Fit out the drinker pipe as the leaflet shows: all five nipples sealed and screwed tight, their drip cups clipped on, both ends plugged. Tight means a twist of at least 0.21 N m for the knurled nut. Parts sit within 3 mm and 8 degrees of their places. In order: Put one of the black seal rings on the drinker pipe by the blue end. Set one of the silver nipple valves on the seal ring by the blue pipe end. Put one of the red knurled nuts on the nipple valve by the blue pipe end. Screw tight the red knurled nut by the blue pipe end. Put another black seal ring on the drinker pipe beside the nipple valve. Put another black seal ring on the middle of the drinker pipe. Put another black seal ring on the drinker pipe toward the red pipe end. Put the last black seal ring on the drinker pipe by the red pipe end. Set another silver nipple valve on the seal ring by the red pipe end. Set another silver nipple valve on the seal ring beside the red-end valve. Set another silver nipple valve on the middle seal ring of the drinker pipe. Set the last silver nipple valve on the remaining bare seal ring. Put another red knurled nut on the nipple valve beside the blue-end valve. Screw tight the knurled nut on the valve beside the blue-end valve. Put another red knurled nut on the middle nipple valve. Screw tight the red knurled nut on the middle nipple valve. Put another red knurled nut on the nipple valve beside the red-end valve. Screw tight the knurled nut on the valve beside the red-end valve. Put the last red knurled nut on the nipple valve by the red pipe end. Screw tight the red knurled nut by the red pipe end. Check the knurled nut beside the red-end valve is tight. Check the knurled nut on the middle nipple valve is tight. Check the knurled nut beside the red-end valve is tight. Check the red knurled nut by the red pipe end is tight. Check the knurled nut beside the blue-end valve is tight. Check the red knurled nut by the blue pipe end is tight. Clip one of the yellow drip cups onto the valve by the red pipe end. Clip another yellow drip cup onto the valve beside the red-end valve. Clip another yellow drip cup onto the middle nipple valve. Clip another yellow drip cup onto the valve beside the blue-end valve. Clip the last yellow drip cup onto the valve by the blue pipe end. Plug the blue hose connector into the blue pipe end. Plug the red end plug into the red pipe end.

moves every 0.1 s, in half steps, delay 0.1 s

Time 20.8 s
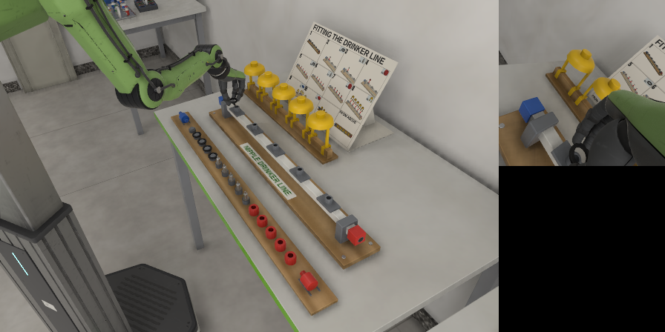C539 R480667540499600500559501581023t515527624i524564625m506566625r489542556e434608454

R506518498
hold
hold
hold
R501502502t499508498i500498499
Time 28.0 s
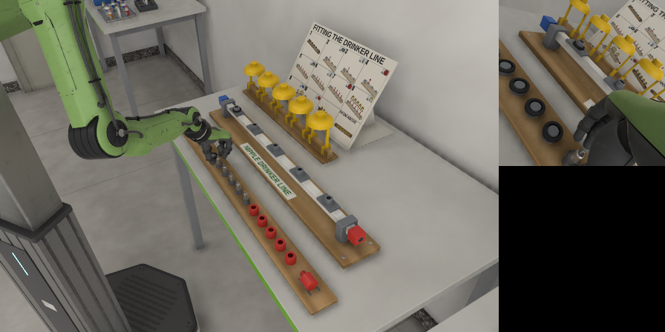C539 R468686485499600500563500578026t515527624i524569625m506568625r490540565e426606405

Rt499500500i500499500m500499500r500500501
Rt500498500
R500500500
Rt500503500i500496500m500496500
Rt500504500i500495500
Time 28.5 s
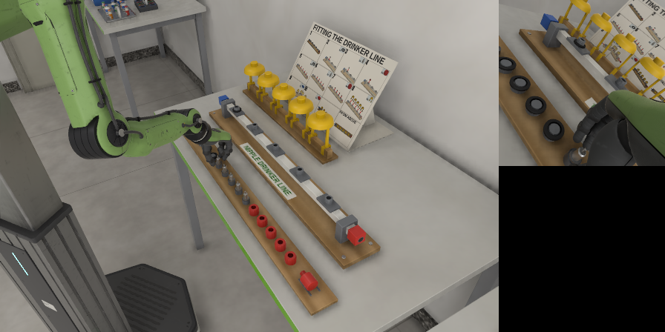C539 R468687485499600500563500578026t515527624i524568625m506567625r490540566e426606405

Ri500495500m500496500
Rt500503500i500495500m500495500
Rt500503500i500495500
Rt500503500i500495500m500495500
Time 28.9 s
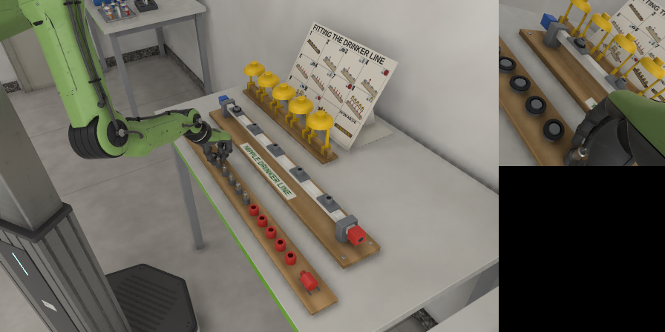C539 R468687485499600500563500578014t515531624i524561626m506561625r490540566e426606405

Rt500503500i500494500m500495500
Rt500503500i500494500m500495500
Rt500503500i500494500m500495500
Rt499500500i500497499m500499499
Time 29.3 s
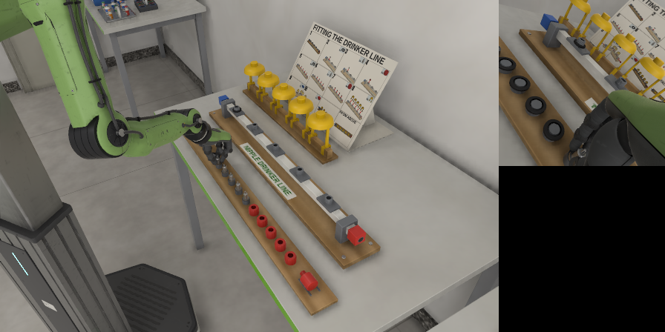C539 R468687485500600500563500578006t515534624i524555626m506556626r490540566e426606406

Rt500504499m500498499r500500499
Rt501509497i499497498m500496498r500500497
Rt501512496i498495498m500495497
Rt501510497r500500497
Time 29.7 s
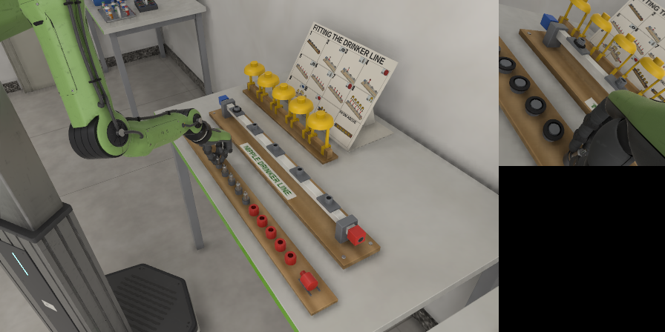C539 R468687485500600500563500578004t515536624i524553625m507555625r490540564e426606406

Rt501510497i498494498m499494497r500500497
Rr500500497
Ri499494498r500500497
R500498500t501508497i499495498m500495498r500500497
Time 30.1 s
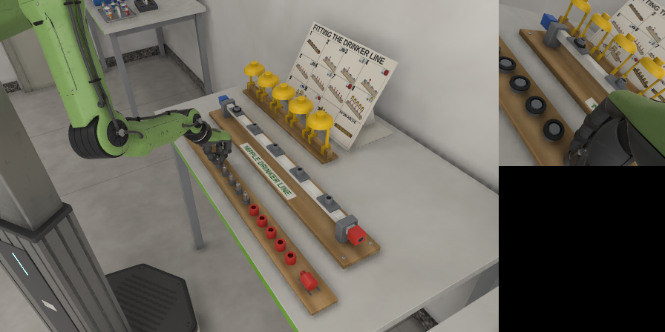C539 R468687485499600500563500578003t516536624i524553625m506555625r490540561e426606406

R500490500t500506499i499496499m500496499
R500478500r500501498
R500464500500502500500t500507498
R499452504r500501499
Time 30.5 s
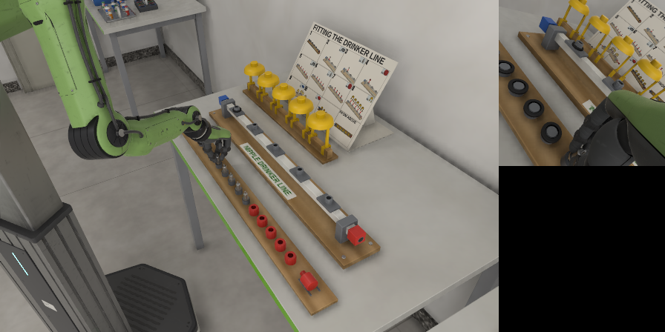C539 R468684485500600500563500577004t515535624i524553626m506555625r490541558e426606405

R504442520500504500500
R510436539500504500500r500501499
R513434557500506500500
R516436566500506500500
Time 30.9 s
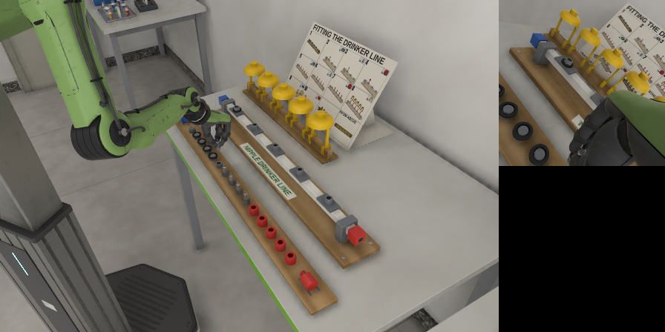C539 R469672490500600500565500576003t515536624i524553626m506555626r490542557e428605404

R517446576
R519460582
R519474588498498501500
R521482594500496500500
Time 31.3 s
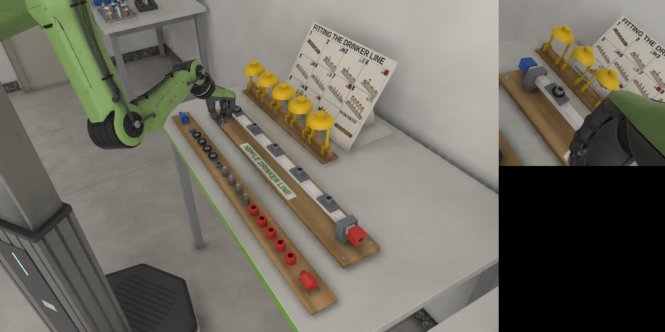C539 R473662506500600500567500574003t515536624i524553626m506555626r490542556e431608416

R521488596500494500500
R523492594500492500500t501508497i499496498m500495497r500501500
R520492592500492500500t501509497i499495498
R518492586502492499500t501511497m500494497r500501499
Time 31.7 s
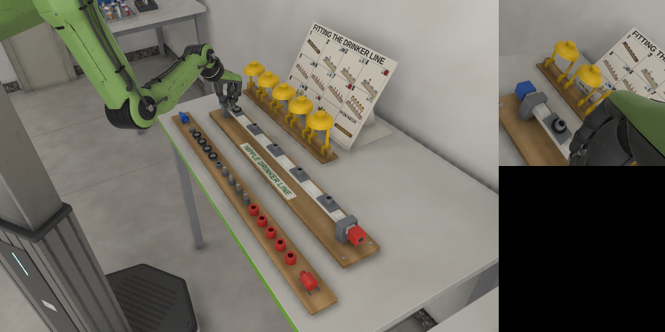C539 R477660525500600499564501577003t515536624i524553625m506555625r490543556e433610436

R516500572502494499500
R515512556500494500500
R508524533
R503528516
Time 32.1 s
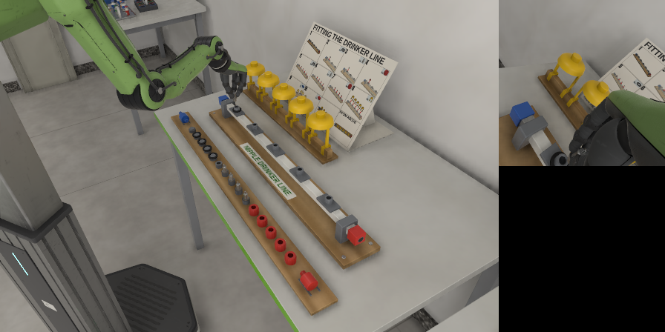C539 R481661539499600499560501580003t515536624i524553626m507555625r490544556e436608452

R499522503502498499500
hold
R499500498
hold
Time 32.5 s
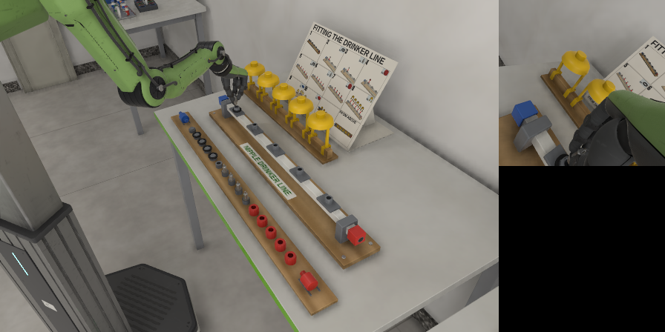C539 R481664540500600500559500581003t515536624i524553626m507555625r490544555e436607455

hold
R502504499
R502508499
R503510497
R501510497
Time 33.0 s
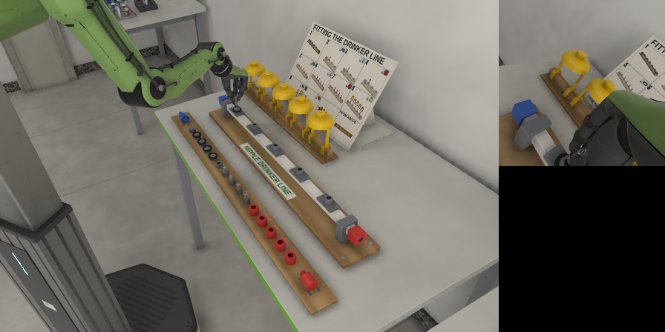C539 R481665540500600500559500580003t515536624i524553626m507555625r490544555e436607454

R501506497
hold
hold
R500504500
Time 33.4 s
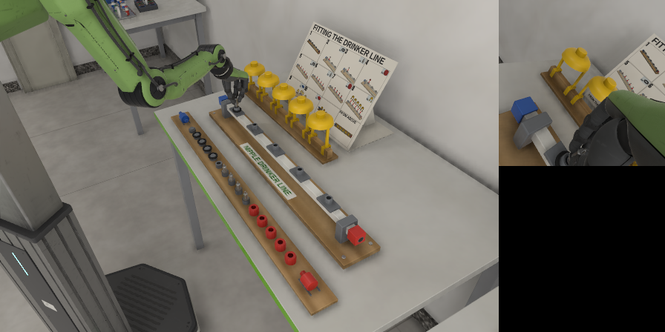C539 R481667540500600500559500580003t515536624i524553626m507555625r490544555e436607454

R500508500
R498510501
R498508501
R500508500
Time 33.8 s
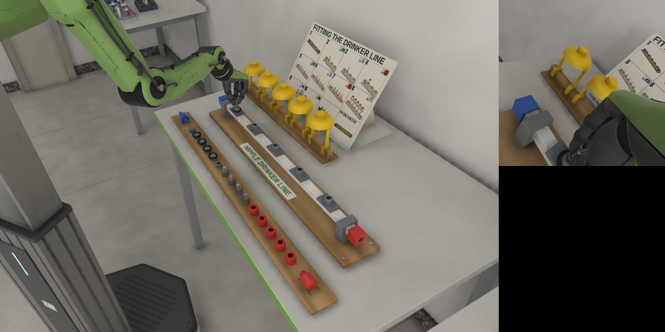C539 R481668540500600500559500580003t515536624i524553626m507555625r490544555e436607455

R500508500
R500510500
R500508500
R500506500
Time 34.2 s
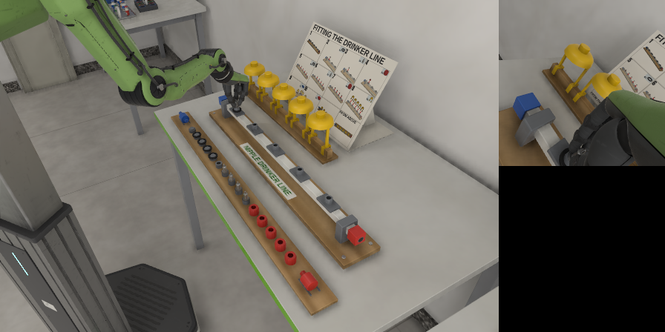C539 R481670540500600500559500581003t516536624i524553626m507555625r490544555e436607455

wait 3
R499506498
hold
R499508498
hold
hold
R499506498t501508497i499497499m499496498
Rt500503499i500499499m500498499
R500504500t500499500i500501500m500501500
R500502500t500498500i500502500m500502500
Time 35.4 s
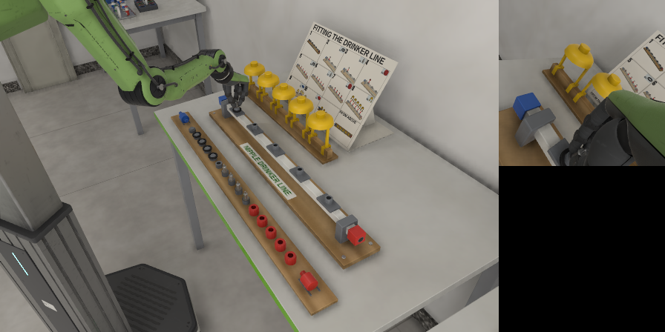C539 R481670540500600500559500581003t515536624i524553625m506555625r490544555e436607455

Rt500497500i500504500m500504500
Rt500496500i500504500m500505500
Rt500489500i500515500m500515501r500498504
Ri500515500m500518501r500497506
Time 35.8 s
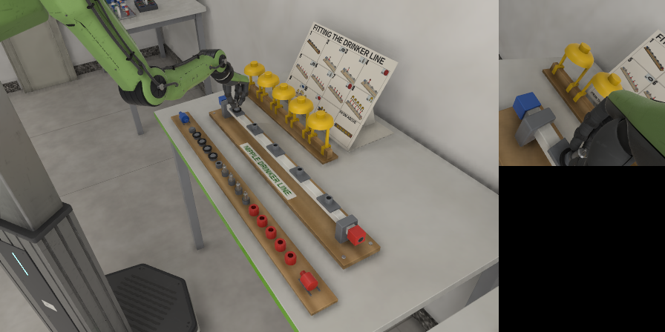C539 R481670540500600500559500581010t515532624i524557625m507558624r490544555e436607455

Rm500510500r500498507
Rm500502500r500499506
R500496500
R498488501r500500503
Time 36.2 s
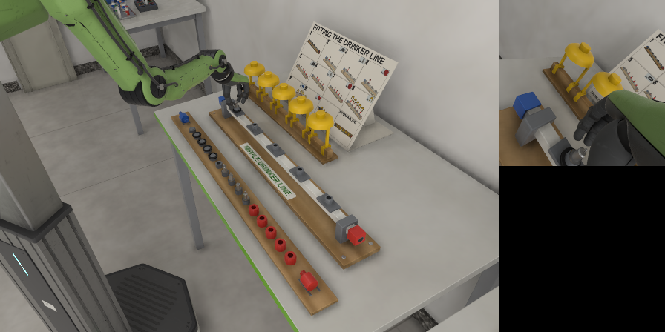C539 R481670540500600500559500581034t515523624i524571625m507573625r490541563e436607455

R497476499
R499460498500502500500r500500501
R501450491500504500500
R503458468500508500500
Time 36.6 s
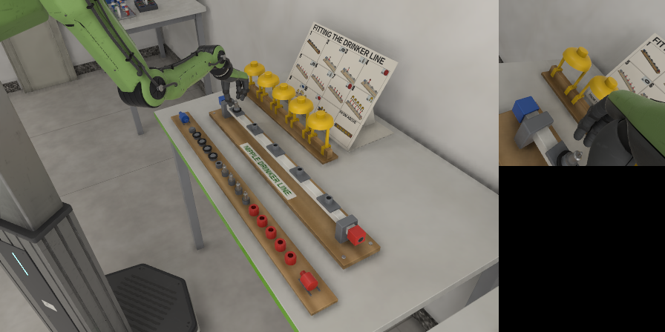C539 R481666540500600500560500580035t515522624i524572625m507572625r490541566e436607454

R504474438498512501500
R504492417498514501500
R505500406500516500500
R503506403500516500500
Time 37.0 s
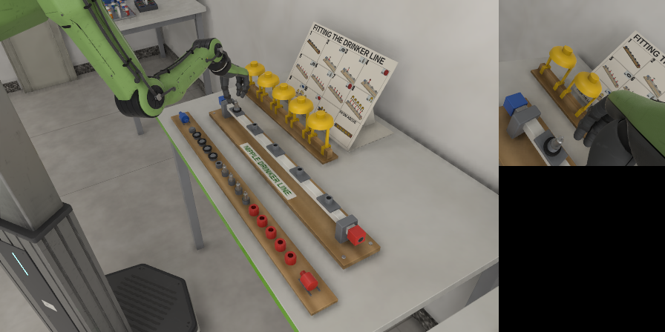C539 R482660529500600500565501576035t515522624i524572625m507572625r490540566e436609443

R504504405500516500500
R505504406500516500500
R505506406500514500500
R507508406498514501500
